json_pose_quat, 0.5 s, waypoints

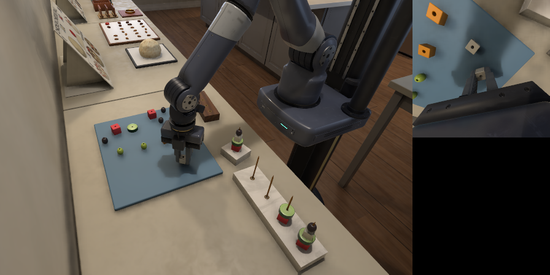R 525 60 35, 0 0 -100, -77 64 0, 20. Base. Camera 714 554 590, -35 -66 -66, -90 43 5
{"arm": {"position": [0.525, 0.060, 0.035], "rotation": [0.002, 0.425, -0.905, 0.001], "gripper": 0.020}, "base": [0.000, 0.000, 0.000]}

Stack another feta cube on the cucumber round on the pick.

{"arm": {"position": [0.508, 0.089, 0.087], "rotation": [0.002, 0.397, -0.918, 0.001], "gripper": 0.017}}
